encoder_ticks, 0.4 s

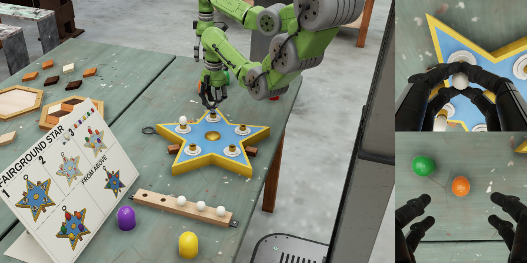R joints 22 17 37 48 134 129 22, 559 -388 176, 0 0 -100, 0 100 0, 82, tips 18 -49 147, 18 49 147, -18 49 147, -18 -49 147. L joints -43 29 -3 73 138 123 163, 444 -138 102, 0 0 -100, -95 31 0, 0, tips 19 4 146, 18 -6 146, -18 -6 146, -18 5 146. Torso joints 841. Base. Camera 29 1187 941, 28 -77 -57, -94 -34 0
2294,2242,2473,2595,3572,3510,2302,82,18,-49,147,18,49,147,-18,49,147,-18,-49,147,1561,2373,2019,2874,3613,3442,3899,0,19,4,146,18,-6,146,-18,-6,146,-18,5,146,841,0,0,2048

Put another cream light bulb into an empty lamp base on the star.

2294,2242,2473,2596,3572,3510,2302,82,18,-49,147,18,49,147,-18,49,147,-18,-49,147,1559,2371,2015,2872,3620,3424,3919,0,19,-12,137,18,18,132,-18,18,132,-18,-19,132,841,0,0,2048
